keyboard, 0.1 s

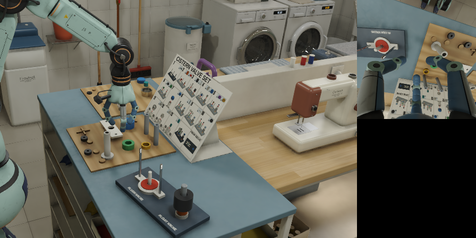R -145 709 1240, 1 100 0, -23 0 97, 48, tips 0 -33 146, 27 16 146, -28 16 146. Base. Camera 902, 3 48 88, 100 -6 0

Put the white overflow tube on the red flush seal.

> a13 w15 e1 x5
